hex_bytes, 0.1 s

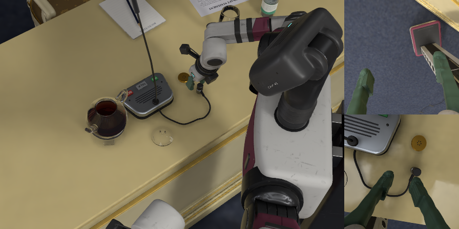R 143 1443 1067, -16 96 23, 80 0 60, 29. L 20 1079 354, 0 100 0, 14 0 99, 100. Camera 1553, 4 84 55, 100 -5 0

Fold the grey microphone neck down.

85872974F80384E80BFFF800800800800800800000
